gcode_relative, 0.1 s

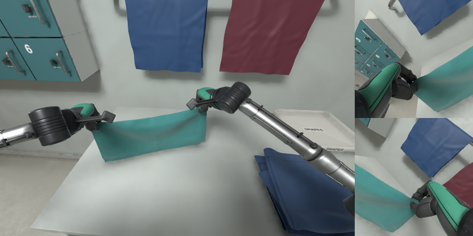R 637 -26 191, 34 12 -93, 88 32 36, 0, tips 15 45 121, 18 59 126, 3 54 124, -13 49 122, -28 51 109. L 505 325 193, 34 12 -93, -88 -32 -36, 0, tips 17 -44 122, 22 -58 127, 3 -56 125, -13 -50 122, -27 -52 109. Base. Head 6 31. Camera 135 9 532, 79 8 -61, 10 -100 -1

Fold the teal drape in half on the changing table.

T1 G91 G1 X10.4 Y9.2 Z0.5 A0.4 B-1.4 C2.2 S0.0
T2 G91 G1 X-2.9 Y3.6 Z0.3 A0.5 B-1.3 C2.2 S0.0
